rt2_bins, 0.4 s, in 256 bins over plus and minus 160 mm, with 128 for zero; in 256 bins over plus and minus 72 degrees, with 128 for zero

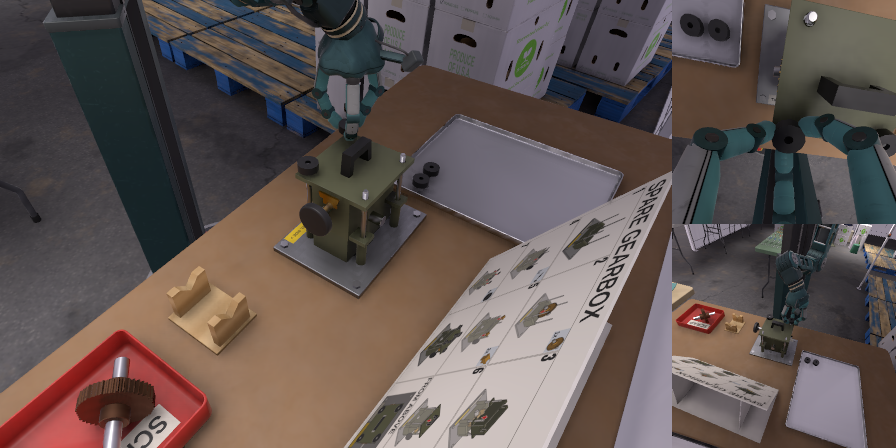R 264 -282 173, 0 0 -100, -92 -39 0, 23, tips 0 -17 151, 21 12 153, -15 9 151. Base. Camera 120 -893 571, 14 69 -70, 98 -19 1

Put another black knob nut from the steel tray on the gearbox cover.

0 128 128 123 128 128 128 242 128 132 126 123 125 123 132 126 125 128 128 128
